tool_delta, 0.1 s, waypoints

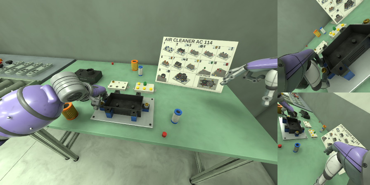R 350 215 252, 0 100 -1, -43 1 90, 96, tips 15 -12 123, 23 106 124, 6 106 125, -10 41 66. L -190 368 335, -14 99 6, -24 3 -97, 13, tips 18 -27 106, 17 -66 108, 7 -43 71, -10 -40 64. Base. Head 0 41. Camera 1267, 0 66 75, 100 0 0

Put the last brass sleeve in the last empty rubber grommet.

R501501499500500501500t500500500i500499501m500500500r500500499 L500500500500500500501t500499500i500500500m500499502r500500501 B499500500 E501496
